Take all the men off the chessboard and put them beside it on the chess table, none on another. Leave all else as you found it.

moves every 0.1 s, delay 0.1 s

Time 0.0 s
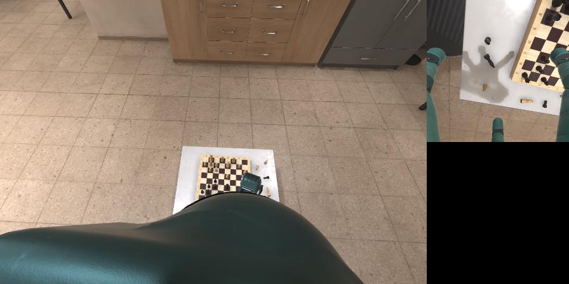C559 R529733293500600500534500594148t500416653i573542653m427542653e510648256

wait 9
R500499502501499500500
R501497511504494501500
R503493521507488503500
R504488533512480505500
R503484541514474505500
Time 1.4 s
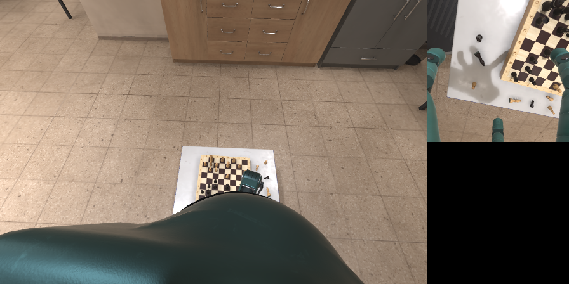C559 R529731302495599510518491598148t500416653i573542653m427542653e511647258

R501481543515470505500
R500478542514469504500
R499477538513468503500
R499476536512468502500
R499475532511467500500
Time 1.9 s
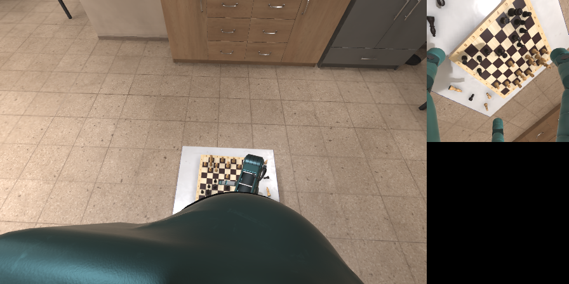C559 R529719323477594526465467588148t500416653i573542653m427542653e512646264

R499474530510467499500
R500474526508467498500
R501474523507467497500
R502474520506466495500
R504473519505466493500
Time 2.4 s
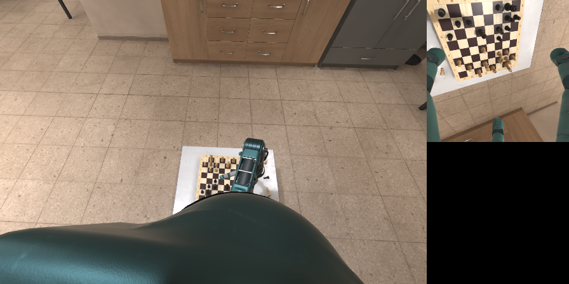C559 R529705337467592521421460546148t500416653i573542653m427542653e513644270

R506472517504467492500
R509472515503467491500
R511472513501468489500
R513472514500468488500
R516471513499469486500
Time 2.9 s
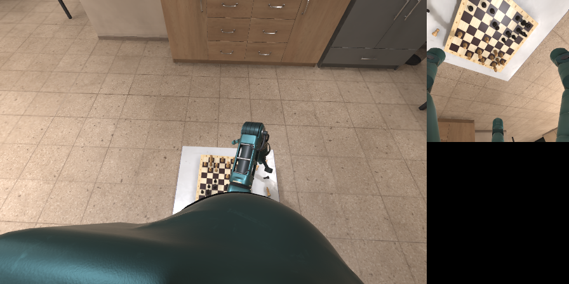C559 R534691344475597506404476491148t500416653i573542653m427542653e514642276

R519470511499469485500
R521467511498470483500
R522464512497471481500
R522461512496473480500
R522461512495474480500
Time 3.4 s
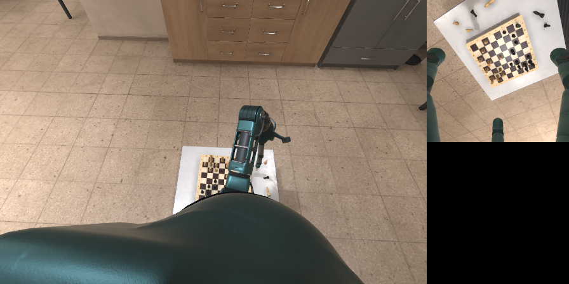C559 R546673350506600496419503442148t500416653i573542653m427542653e514639282

R519467510495479482500
R514475507496486486500
R508487503498493493500
hold
hold
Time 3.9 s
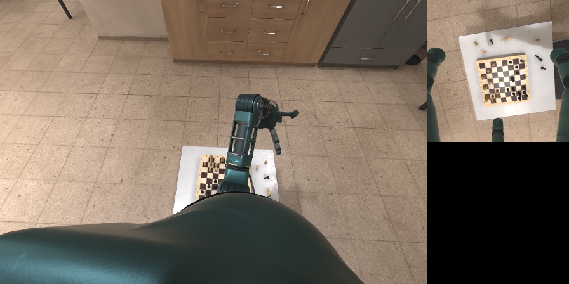C559 R553662353527596494436513425148t500416653i573542653m427542653e514637285

R500500500
hold
R500502500
R500506500e499507499
R500511500e499512499
R500515500e500517500
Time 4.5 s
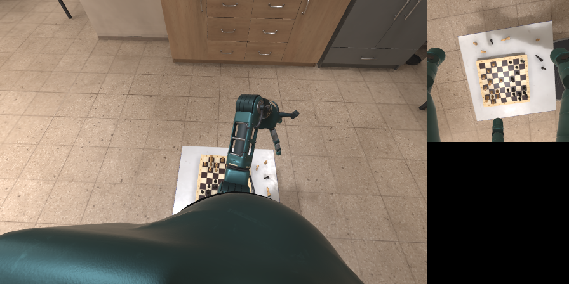C559 R553662353527596494435513425148t500416653i573542653m427542653e513637285

R500518500e500520499
R500523500e499523499
R500526500e499524498
R500528500e499524497
R500525500e499523498
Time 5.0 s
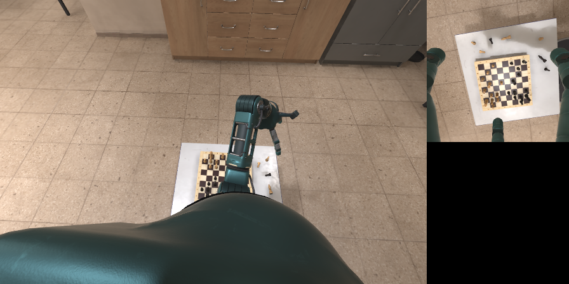C559 R553663353527596494435513425148t500416653i573542653m427542653e513638285

R500522500e499522499
R500521500e499522499
R500521500e499522499
R500522500e499522499
R500521500e499522499
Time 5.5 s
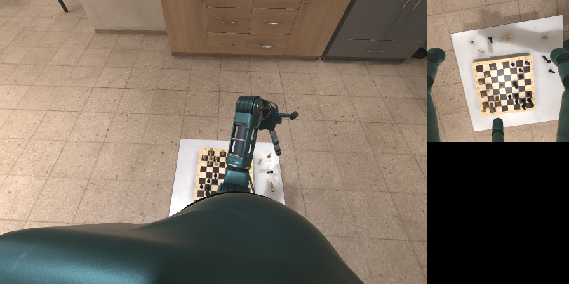C559 R553664353527596494435513425148t500416653i573542653m427542653e513638285

R500522500e499522499
R500521500e500522499
R500520500e500522500
R500521500e500522500
R500522500e499522499
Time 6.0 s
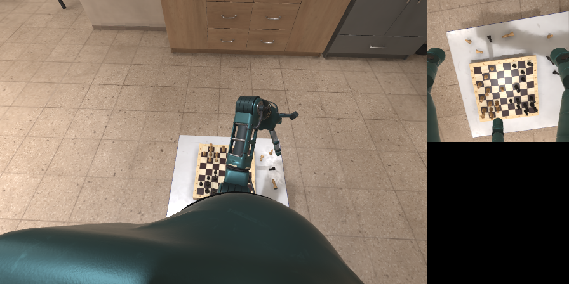C559 R553663353527596494435513425148t500416653i573542653m427542653e513638285

R500522500e499522499
R500522500e499522499
R500520500e500522500
R500520500e500522500
R500522500e499523499
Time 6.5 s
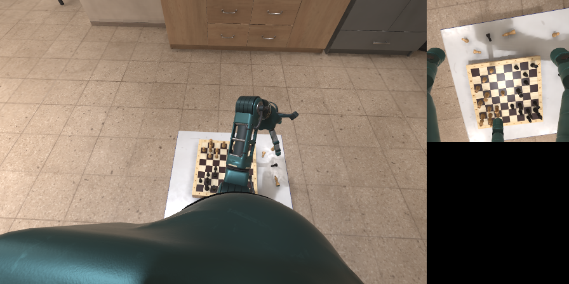C559 R553663353527596494435513425148t500416653i573542653m427542653e513638285

R500522500e499523499
R500522500e499523499
R500522500e499522499
R500522500e499522499
R500522500e500522499
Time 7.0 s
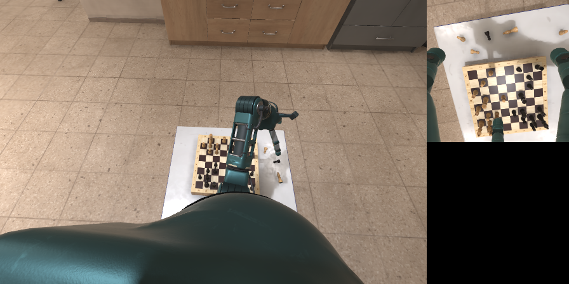C559 R553664353527596494435513425148t500416653i573542653m427542653e513638285

R500521500e500522499
R500519500e500521500
R500516500e500520501
R500512500e500517502
R500507500e500510501
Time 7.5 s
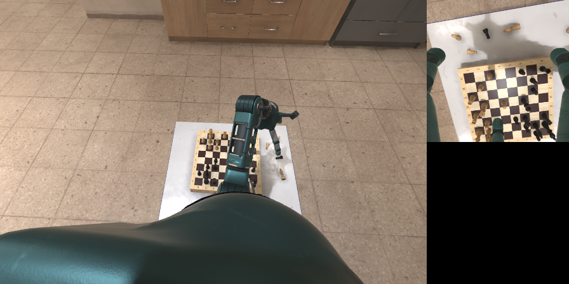C559 R553662353527596494435513425148t500416653i573542653m427542653e513637285

hold
hold
hold
hold
R499507502t500504500i497498500m503498500
R497514504t500509500i492495500m508495500
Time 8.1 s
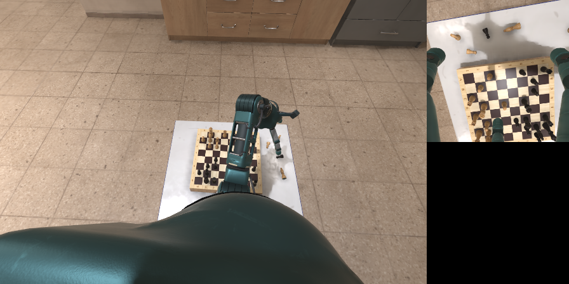C559 R553663354527596494435513425148t500417653i572542653m428542653e513637285

R496517505t500512500i490494500m510494500
R496516505t500510500i491495500m509495500
R497515504501499503500t500507500i491495500m509495500
R497516504502499507500t500505500i491495500m509495500
R498516504502499509500t500505500i491495500m509495500
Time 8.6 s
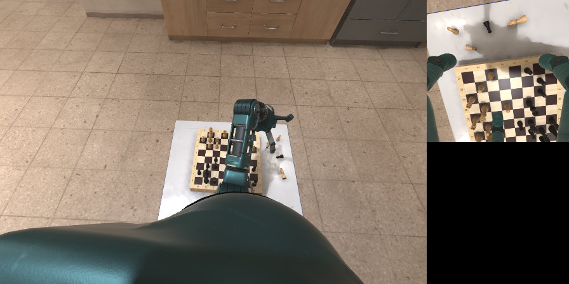C559 R551671356522597495435511424117t500432653i557533653m443533653e513638284

R498516505502499510500t500506500i491495500m509495500
R498515505503499510500t500507500i490494500m510494500
R498516505503500509500t500508500i490494500m510494500
R498516504502500509500t500508500i490494500m510494500
R499516504502499509500t500508500i490494500m510494500
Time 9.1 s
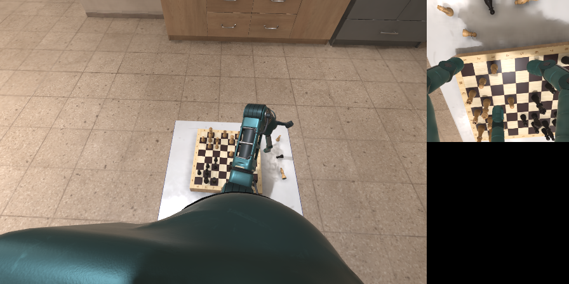C559 R549680359505600499435503424087t500443653i543525653m457525653e516638284

R498516504t500508500i490494500m510494500
R497516504t500508500i489494500m511494500
R496516504500500500500t500511500i489494500m511494500
R497516504t500512500i489493500m511493500
R498510503t500512500i489493500m511493500
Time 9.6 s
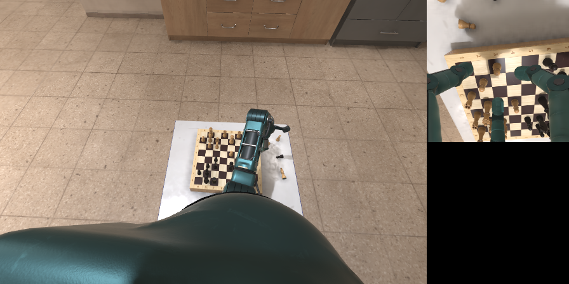C559 R548688361500600500436500424053t500458653i527516653m473516653e517637285

Rt500513499i495497499m505497499
Rt500513499i495497499m505497499
R500500500t500513500
Rt500502499i494497498m506497498
Rt500508496i485491493m515491493
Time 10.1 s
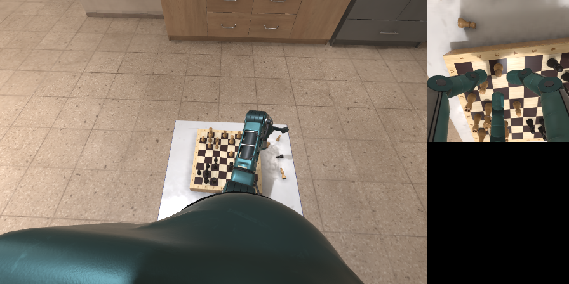C559 R547689361500600500436500424028t500476652i518511652m482511652e517637285

R500503500t500501500i501500500m499500500
R499516499t500508498i495497498m505497498
R498530498t500497502i507504504m493504504
R498528499t500498501i503502502m497502502
R499517500t500503499i496498498m504498498
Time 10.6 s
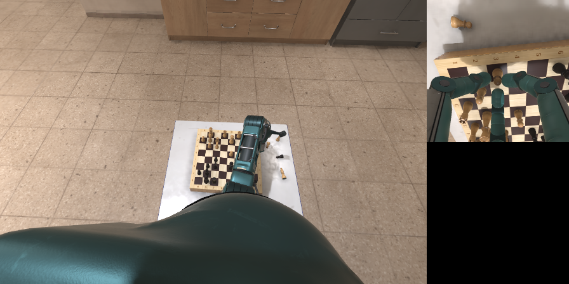C559 R547698361500600500436500424022t500478651i516509651m484509651e516638284

R500506500t500501501i503502501m497502501
R500502500
hold
hold
Rt500503500i498499500m502499500
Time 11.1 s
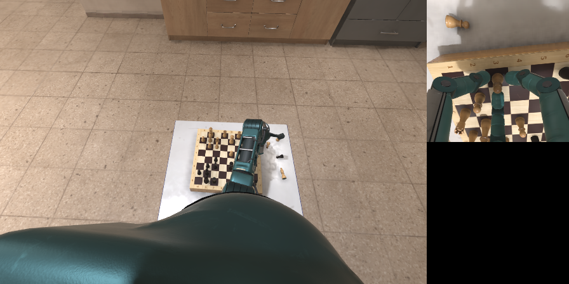C559 R547700361500600500436500424026t500479652i518511652m482511652e516637284

Rt500505500i496498500m504498500
Rt500505500
Rt500505500i496498500m504498500
Rt500505500i496498500m504498500
Rt500505500i496498500m504498500
Rt500505500i496498500m504498500
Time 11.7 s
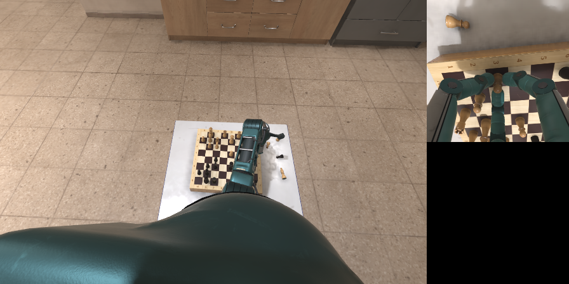C559 R547700361500600500436500424012t500487652i513507652m487507652e516638284

Rt500505500i496498500m504498500
R501499500t500501499i498499499m502499499
R504495498t500504497i493496496m507496496
R507490496500501501500t500508495i489494493m511494493
R511491494500508501500t500509495i488493492m512493492
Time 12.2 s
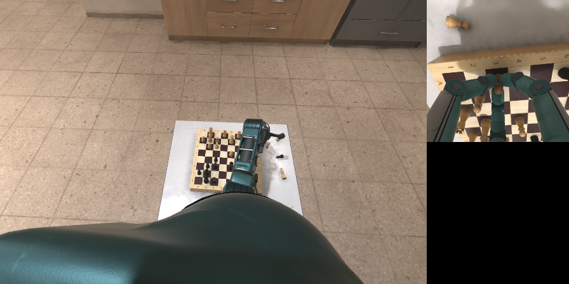C559 R548699360500600500435500424007t500490652i511506652m489506652e517638284

R515494492500515500500
R516498492500518499500
R517500491500519500500i489494494m511494494
R516503490500519500500
R516505490500519500500
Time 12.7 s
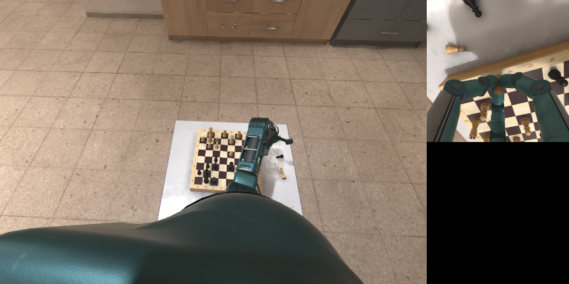C559 R556697356500600501417500444005t500490652i510506652m490506652e519637284

R515507491499518500500
R515509492499518500500
R513511493500518499500
R511514494500519499500
R509515495500519500500
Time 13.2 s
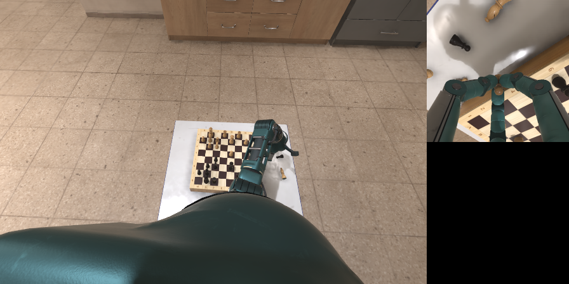C559 R563702352500600500403500475005t500490652i510506652m490506652e522635287

R506516496500519500500
R503518498500518500500
R501518500500517500500
R501515500500511500500
R500511499
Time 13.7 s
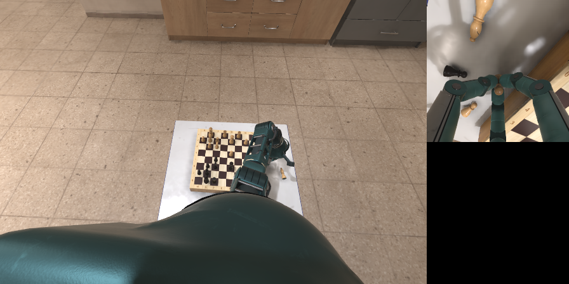C559 R565711350500600500400500507005t500490652i510506652m490506652e525629295

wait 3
Rt500506497i491495495m509495495
Rt500502499i497498498m503498498
Rt500499500i501500500m499500500
Rt500499500i501501500m499501500
Rt500498500i502501500m498501500
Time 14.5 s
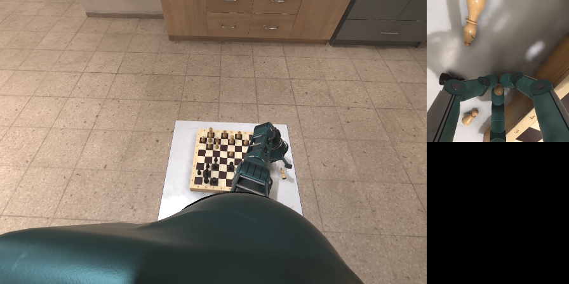C559 R565712350500600500400500508009t500489652i511507652m488507652e525628296

R500501500t500498500i502501500m498501500
Rt500493500i505503500m495503500
Rt500491500i506504500m493504500
Rm495503500
Ri503502501
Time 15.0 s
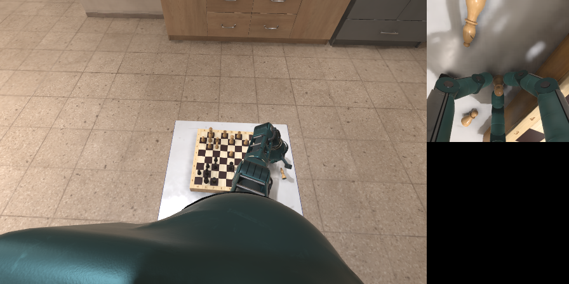C559 R565713350500600500400500508024t500480652i517510652m482510652e525628296

R500498500t500499501
R500489501m500500501
R499480501500499500500
R497475503500493500500
R494476506500486500500
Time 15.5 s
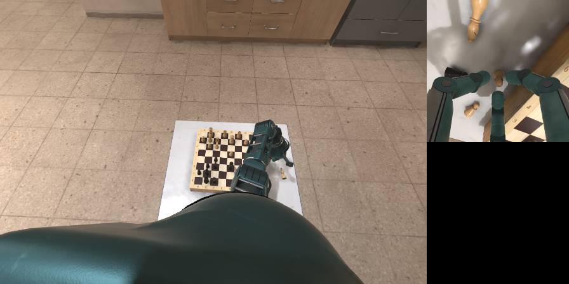C559 R565706351500600501400500505026t500479653i519511653m481511653e524631292

R489478508500483500500
R486481510499482500500
R484484513500482500500
R483487514500483500500
R481489514500483500500
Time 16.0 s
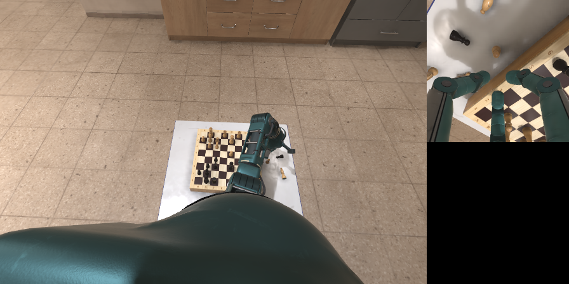C559 R558696357500600500404500473026t500479653i519511653m482511653e520634289

R480489515500482500500
R479490515500482500500
R479491516500483501500
R479492516500483501500
R480494516500484500500
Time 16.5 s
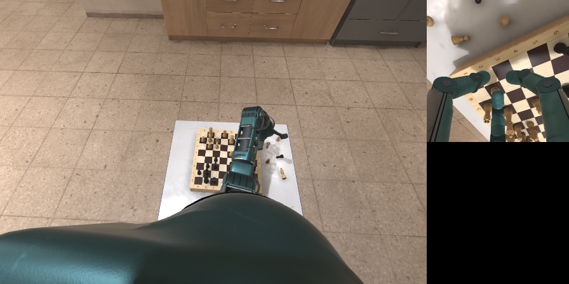C559 R547691365500600499417500444026t500479653i519511653m482511653e516634291

R479496516501489500500
R480497515
R487498510
R495499504
hold
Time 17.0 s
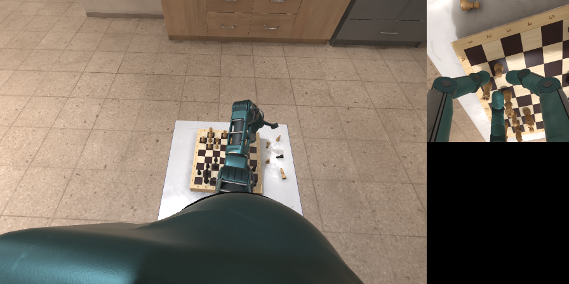C559 R539690370500600500423500436026t500479653i519511653m482511653e514632294

hold
R500516499
R499529499
R499527498
R500515500
